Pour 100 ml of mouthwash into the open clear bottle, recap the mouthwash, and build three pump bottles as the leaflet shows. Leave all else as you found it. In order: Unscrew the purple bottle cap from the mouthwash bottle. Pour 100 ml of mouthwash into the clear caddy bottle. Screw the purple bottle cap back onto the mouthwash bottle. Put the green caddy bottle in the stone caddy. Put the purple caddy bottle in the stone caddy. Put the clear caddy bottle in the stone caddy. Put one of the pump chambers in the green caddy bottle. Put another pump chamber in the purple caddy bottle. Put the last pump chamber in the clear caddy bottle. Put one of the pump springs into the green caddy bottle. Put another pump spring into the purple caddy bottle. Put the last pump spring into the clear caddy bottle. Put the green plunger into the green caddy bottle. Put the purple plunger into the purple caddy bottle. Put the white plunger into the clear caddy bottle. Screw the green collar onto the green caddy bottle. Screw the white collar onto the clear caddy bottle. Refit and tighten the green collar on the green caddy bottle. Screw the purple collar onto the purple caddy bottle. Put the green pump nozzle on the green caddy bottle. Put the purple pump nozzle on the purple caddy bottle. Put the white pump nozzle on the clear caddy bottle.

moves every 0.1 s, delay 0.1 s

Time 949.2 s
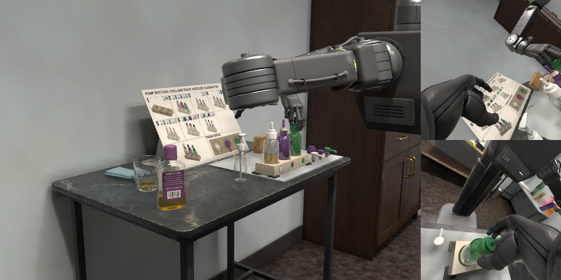C512 R571562615500600500523500403043t513511604i520567605m505567605r492534555l482533550e634499643 L520542570492577564509564424025t506479604i517421605m505463553r491464547l483465542e519513451

hold
hold
hold
R501500499500499500500t500503500i500497500m500498500e497498499
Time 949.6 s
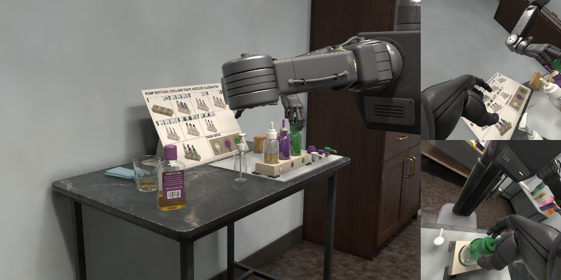C512 R571562615500600500523500403043t513511604i520567605m505567605r492534555l482533550e634499643 L520542570492577564509564424025t506479604i517421605m505463553r491464547l483465542e519513451

Rt500509500i500495500m500492500e495494498
Rt500507500i500495500m500490500
Ri500495500m500495500
R501500500t500501500i500494500m500496500
